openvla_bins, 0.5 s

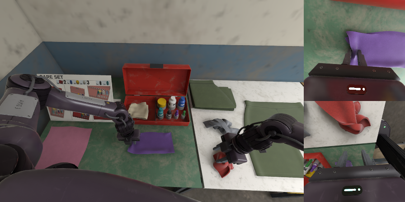R 301 246 608, -26 59 76, -3 78 -62, 44. L -112 235 762, 6 62 79, 100 0 -7, 19. Base. Head 17 52. Camera 758, 0 -62 -79

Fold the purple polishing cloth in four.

128 128 128 128 128 128 103 128 128 128 128 127 129 22 128 128 128 128 128
